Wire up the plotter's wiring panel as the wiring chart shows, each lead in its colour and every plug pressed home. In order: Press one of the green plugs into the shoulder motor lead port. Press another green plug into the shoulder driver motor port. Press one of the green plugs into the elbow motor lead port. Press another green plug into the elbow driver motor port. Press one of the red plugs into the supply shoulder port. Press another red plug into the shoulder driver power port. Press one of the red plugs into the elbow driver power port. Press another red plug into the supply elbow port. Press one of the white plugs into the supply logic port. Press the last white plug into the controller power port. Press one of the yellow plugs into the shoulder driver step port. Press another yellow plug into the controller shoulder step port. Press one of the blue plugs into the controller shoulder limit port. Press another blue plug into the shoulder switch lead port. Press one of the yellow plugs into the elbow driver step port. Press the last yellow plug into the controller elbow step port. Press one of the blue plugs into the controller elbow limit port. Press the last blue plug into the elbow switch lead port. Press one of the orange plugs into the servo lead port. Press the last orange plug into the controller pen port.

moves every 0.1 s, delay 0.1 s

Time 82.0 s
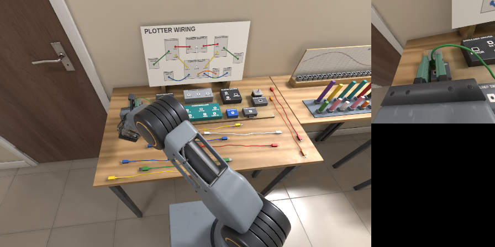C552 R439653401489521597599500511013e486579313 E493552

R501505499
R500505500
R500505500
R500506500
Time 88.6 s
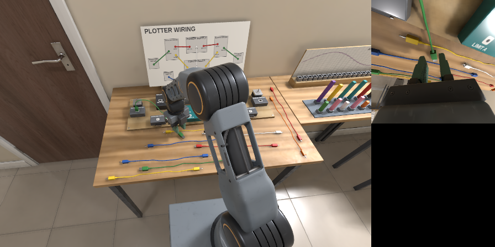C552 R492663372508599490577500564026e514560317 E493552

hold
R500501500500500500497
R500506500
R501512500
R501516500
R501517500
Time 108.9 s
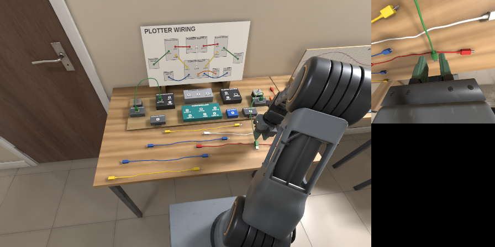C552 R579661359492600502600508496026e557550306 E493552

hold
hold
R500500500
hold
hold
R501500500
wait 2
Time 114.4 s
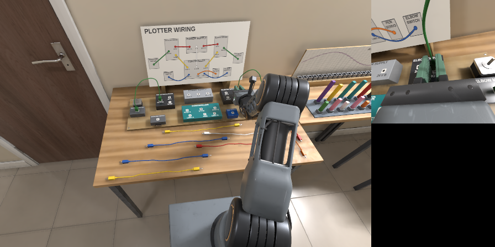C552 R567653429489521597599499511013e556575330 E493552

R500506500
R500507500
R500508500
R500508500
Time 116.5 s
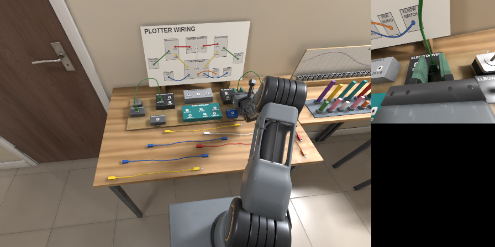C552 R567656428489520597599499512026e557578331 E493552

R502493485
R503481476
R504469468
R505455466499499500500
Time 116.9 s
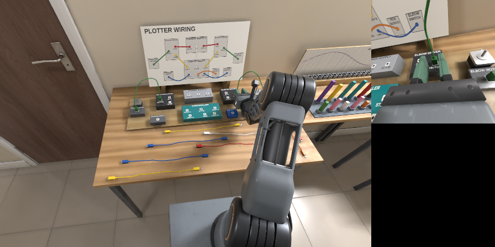C552 R568648419489520597599499511023e557568325 E493552

R505448464499497500500
R506457453496490498500
R507473441492484496500
R509488433490481496500
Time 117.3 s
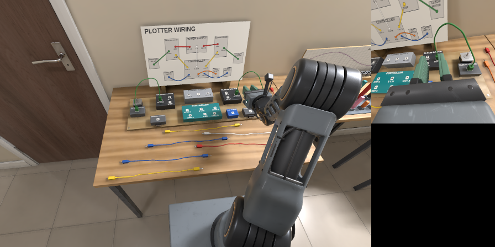C552 R570631399478526594597497524023e558551306 E493552

R510498430489481495500
R511505429488482495500
R512508429488482494500
R513511429485480491500
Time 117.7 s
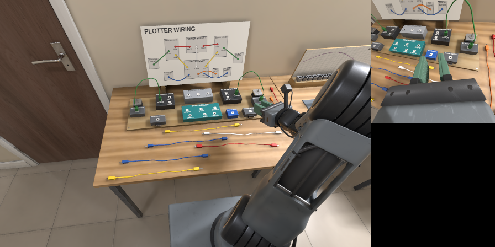C552 R575632369458543580587496548023e560544290 E493552

R515515431482477487500
R518519440478475483500
R521522454475474478500
R522523475475475473500
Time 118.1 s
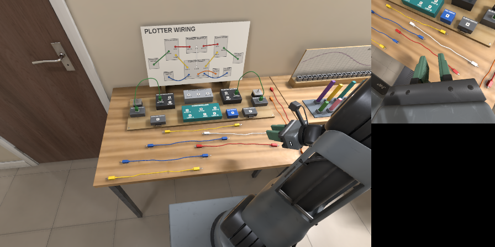C552 R583640342452578540561497579023e560542284 E493552

R522522492477476470500
R521521505480477468500
R521519514483478466500
R519518524487479464500
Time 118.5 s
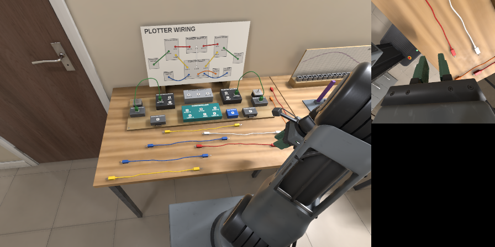C552 R592649345487599505532500595023e559543291 E493552

R516520530491480466500
R511526528495484474500
R507530520498489483500
R503526510
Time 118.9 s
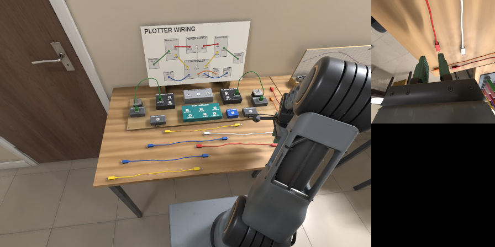C552 R596658354518598498513500599023e558549303 E493552

R501518504500498497500
R501509502
R500503501
hold
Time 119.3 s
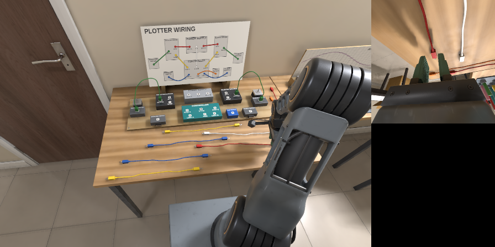C552 R596663355521598498511500599023e559551306 E493552

hold
R500506500501501500497
R501513500
R501517500
R500517501
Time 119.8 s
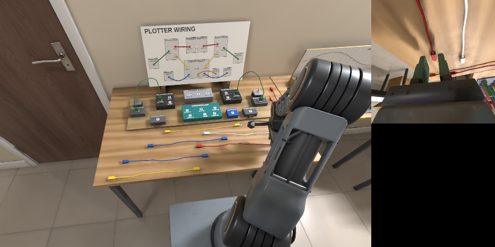C552 R596667355521598499512499599020e560553309 E493552

R499513500
R500508500
R500504500
hold
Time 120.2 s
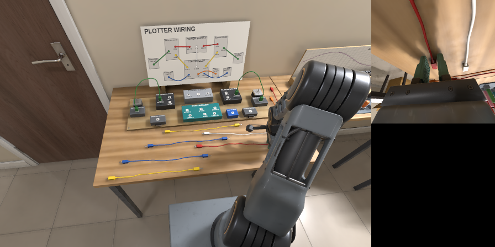C552 R596672356521598499512499599021e561555311 E493552

hold
R500500500500500500479
hold
hold
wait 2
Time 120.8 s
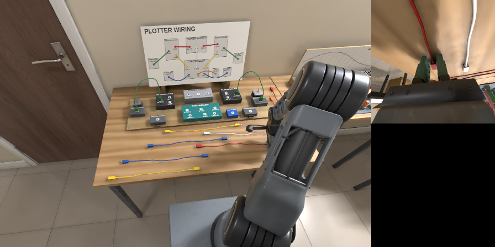C552 R596672355521598499512499599011e561555311 E493552

hold
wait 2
R499495500
R497487501
R490477505499503504500
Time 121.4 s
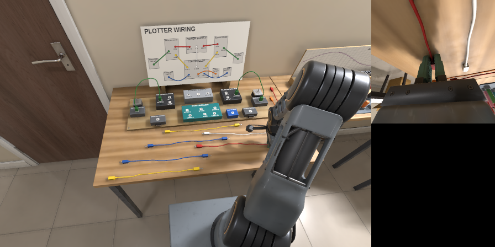C552 R595669356521598499512499599010e560554310 E493552

R481469509499506508500
R468467516500508514500
R456468521501509519500
R450473527502510522500
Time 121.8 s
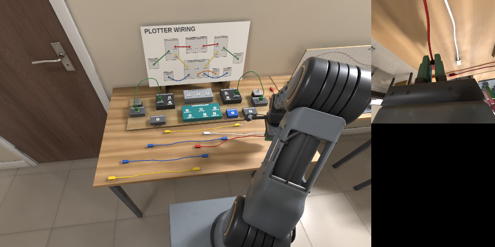C552 R585658361506600497521501598010e555549306 E493552

R447477530503510523500
R446481534505509524500
R447484537507508525500
R448487540508508525500
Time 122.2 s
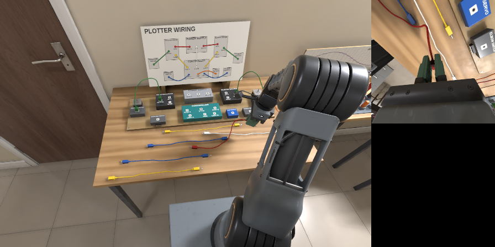C552 R560647376469595506534505594010e552550308 E493552

R450489541509508525500
R450490543510507525500
R451491544511507524500
R452494544513508524500
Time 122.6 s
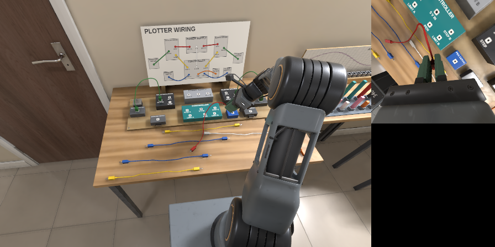C552 R542643391443580520540506591010e550556315 E493552

R452496544515509524500
R454498543516510523500
R455500541516511522500
R457504538516512521500
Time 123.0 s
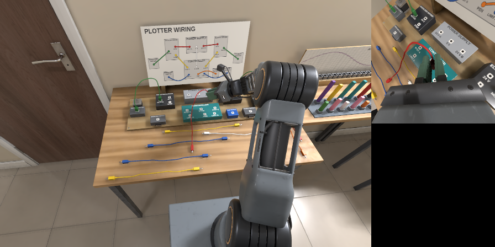C552 R522641409425551542550502587010e546564325 E493552

R461508534515512519500
R468513528512509514500
R476516520507506508500
R487515511503504504500
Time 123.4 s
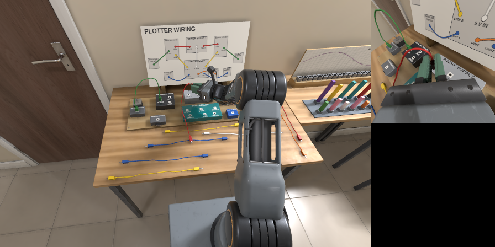C552 R506645423423523559561499579010e540575333 E493552

R494512505
R499507502
R500503501
hold
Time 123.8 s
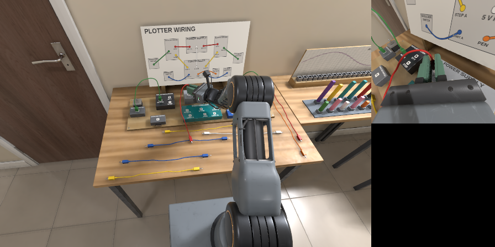C552 R504649425424520562563499578010e539578335 E493552

hold
hold
hold
hold
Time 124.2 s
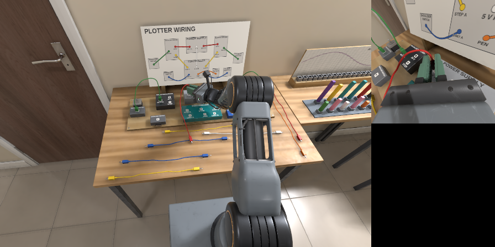C552 R504649425424520562563499578010e539578335 E493552

R500501500
R500502500
R500504500
R500505500
R500505500
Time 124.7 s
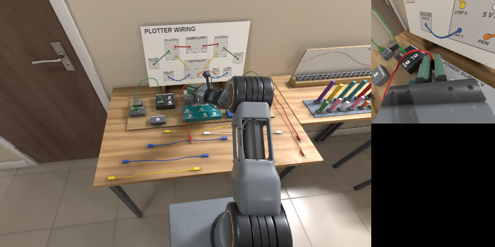C552 R504651425424520562563499578010e539580335 E493552

R500504500
R500505499500500499500
R500507499
R500508500
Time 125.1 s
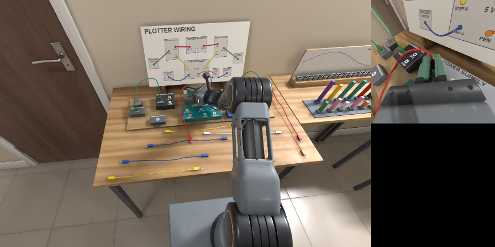C552 R504652425424520562563499578010e539580336 E493552

R500509500498500499500
R500510500
R500512500498500498500
R500513500
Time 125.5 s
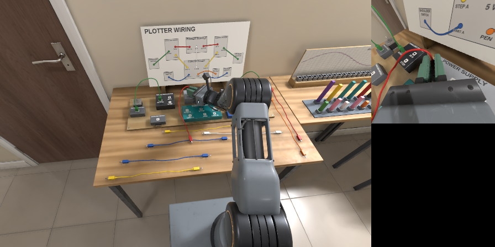C552 R504653425424520562563499578010e539582337 E493552

R500512500498500497500
R500513500497500497500
hold
hold
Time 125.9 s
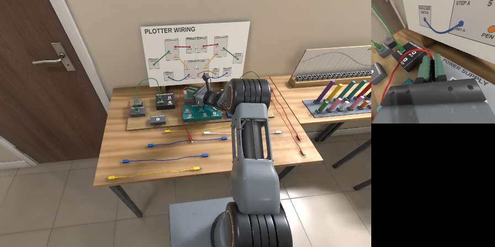C551 R504653426424520561562498578010e539582337 E493552

hold
hold
hold
R500507500498500499500
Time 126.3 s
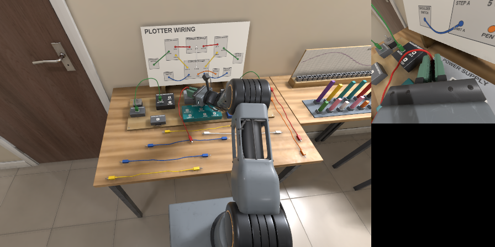C551 R504653426424520561562499578010e539582337 E493552

R500502499500500500513
R500501499
hold
R500500500
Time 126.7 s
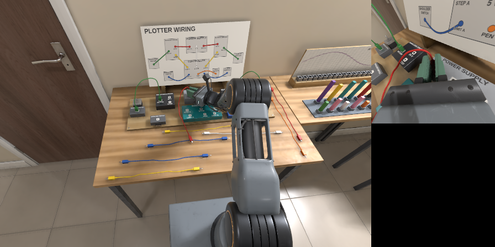C552 R504653425424520561562499578024e539582336 E493552

hold
hold
R501500499
R505498496
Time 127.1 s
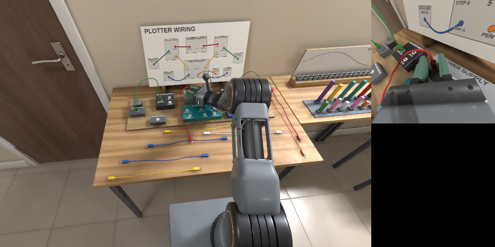C552 R504653425424520561562498578023e539581336 E493552

R512495491
R521486483
R527477476499499500500
R521473471492494500500
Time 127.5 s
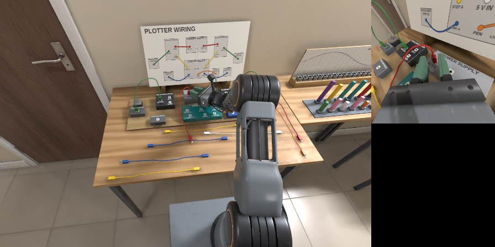C552 R512648418424520561562499578023e544574332 E493552

R510475468482489498500
R499486466472485495500
R493497465466484491500
R491505464463486486500
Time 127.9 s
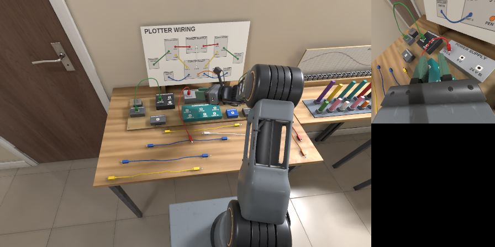C552 R513642402417547529546530583023e545563324 E493552

R490508461463489480500
R489510458466493475500
R488512457470496470500
R489514457476500464500
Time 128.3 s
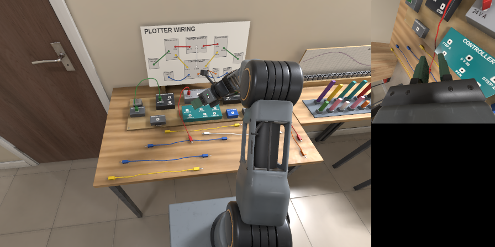C552 R508646387436576496553548570023e538558320 E493552

R491515459482504461500
R492517463491508460500
R494520469499509462500
R495522476505508469500
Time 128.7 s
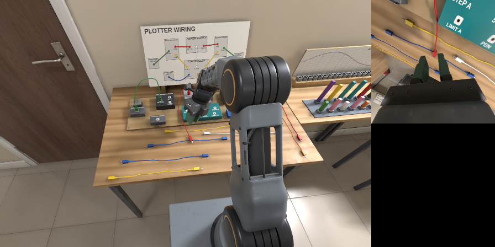C552 R505654370489599488582516555023e527552312 E493552

R495524482507506477500
R497520490505503488500
R498515496
R500508499
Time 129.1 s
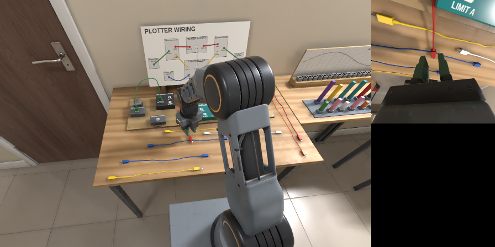C552 R503661366504600494585500552023e521553311 E494552

R500503499
hold
hold
R500506500500500500497
R500513500500500500497
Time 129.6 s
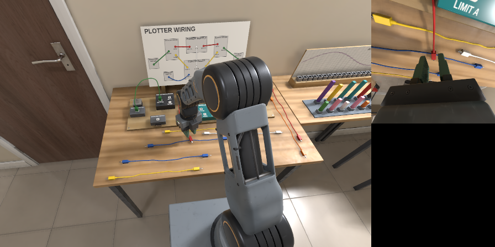C552 R503663366504600494585500552023e520554312 E493552

R500517500
R500517500
R500513500
R500508500
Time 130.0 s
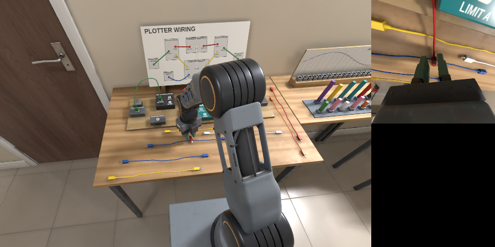C552 R503669366504600493585500552020e519557316 E493552

hold
R500501500
R500500500500500500479
hold
R500500500
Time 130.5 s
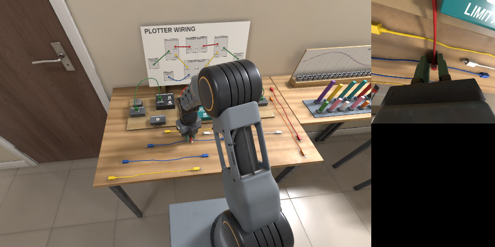C552 R503671366504600493585500552020e519557316 E493552

hold
hold
hold
hold
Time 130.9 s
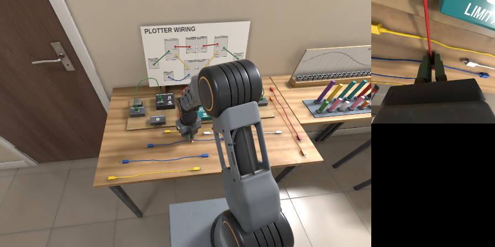C552 R503671366504600493585500552010e519557316 E493552

hold
R500494501
R499487503501500500500
R496477508505502503500
R492471514511503507500
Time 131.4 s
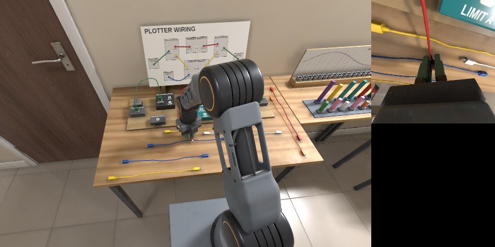C552 R503667367504600495585500552010e520555313 E493552

R486469521517505511500
R480471528521506514500
R474477533523506515500
R470484536524507515500
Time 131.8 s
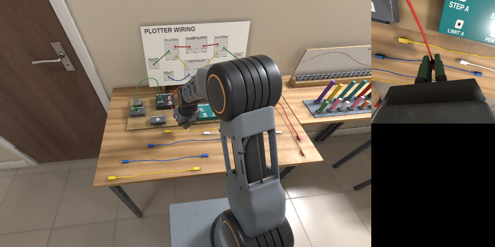C552 R495653379485596525589502545010e522549306 E493552

R467490539525508513500
R467494541525509512500
R470495542525510511500
R476495540525511508500
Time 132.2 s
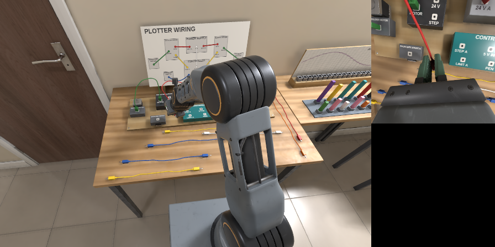C552 R483650394475580555593504536010e518553310 E493552

R482493539525513506500
R488493538525515504500
R495494536524517503500
R499496532522518501500
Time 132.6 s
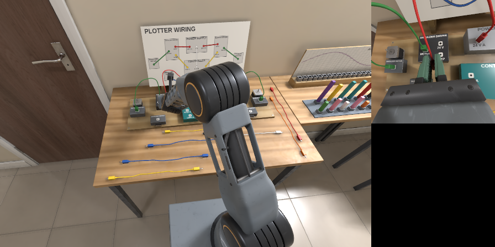C552 R476647412487549586599502514010e510561316 E493552

R503500527521518500500
R505504522519518499500
R505508517515515498500
R504510512510511498500
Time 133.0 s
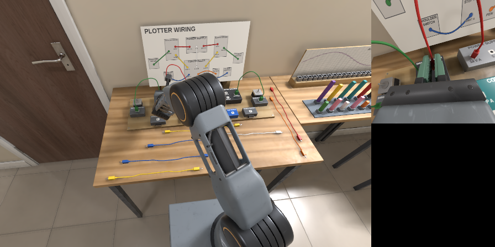C552 R478648422510525596599500490010e502574323 E493552

R503511507505505499500
R501510503502502500500
R500506501
R500503500
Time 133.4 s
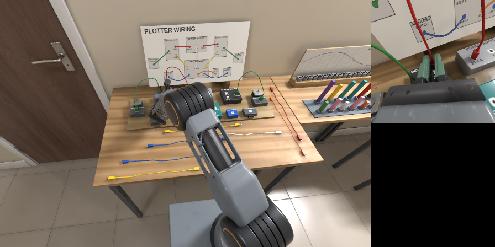C552 R479651424515520597599500484010e501579325 E493552

hold
hold
R500501500
R500503500501500500500
R500505500
